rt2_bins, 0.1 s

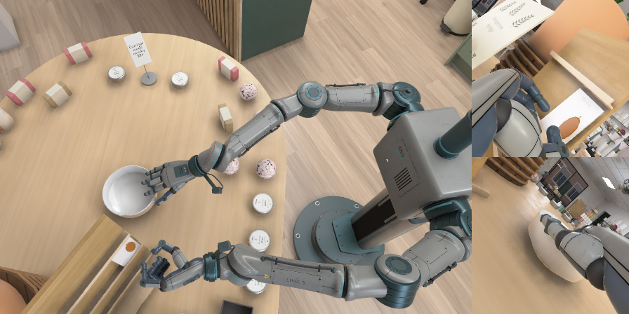R 830 -79 24, 38 -4 -92, 92 12 38, 0, tips 65 96 80, 23 118 112, 4 94 116, -14 119 113, -35 108 94. L 860 159 249, 75 -66 0, -65 -74 -14, 8, tips 17 -29 104, 18 -66 105, 6 -36 87, -9 -31 78, -19 -32 71. Camera 680 315 1037, -7 -42 -90, -99 16 0

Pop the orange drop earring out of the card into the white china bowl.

0 118 131 128 128 129 127 255 128 128 128 128 128 128 128 128 128 128 128 128 128 128 128 128 128 128 128 128 128 235 128 128 128 128 128 128 128 128 128 128 128 128 128 128 128
